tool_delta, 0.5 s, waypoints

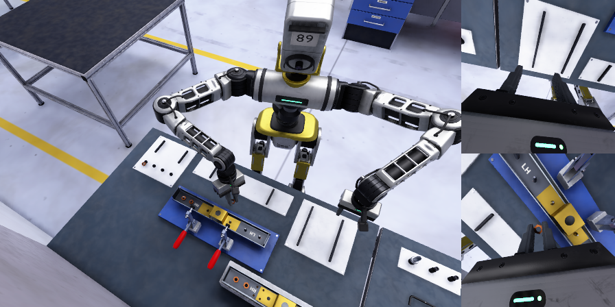R -40 957 439, 10 95 -29, -83 -8 -56, 16. L 360 894 342, 1 100 0, -88 0 48, 61. Base. Camera 1067, -4 82 57, 100 5 0

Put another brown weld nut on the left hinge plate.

R613460528506512508494 L500500500 B500500500
